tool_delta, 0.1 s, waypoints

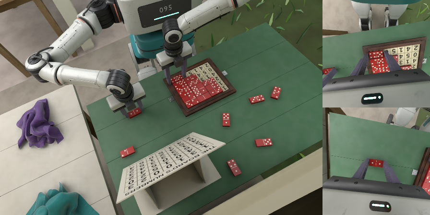R -207 774 405, -6 99 12, 89 0 46, 54. L -23 762 552, 0 100 0, 90 0 43, 61. Base. Camera 1574, -10 88 47, 99 12 0

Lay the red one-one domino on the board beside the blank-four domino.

R500500499500500501490 L500500500500500499500 B499500500
